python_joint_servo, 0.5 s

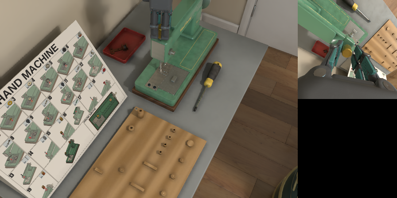R joints 106 21 83 70 105 93 -139, 895 -37 238, 0 2 -100, -13 99 2, 36. Torso joints 526. Base. Camera 727 605 840, 17 -54 -82, -96 -29 -1
arm.servo_j([1.853, 0.367, 1.441, 1.218, 1.838, 1.625, -2.433])
arm.gripper.move(0.036)
torso.move(0.526)
base.move(0.000, 0.000, 0.000)

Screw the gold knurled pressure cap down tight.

arm.servo_j([1.847, 0.365, 1.451, 1.216, 1.827, 1.636, -2.645])
arm.gripper.move(0.019)
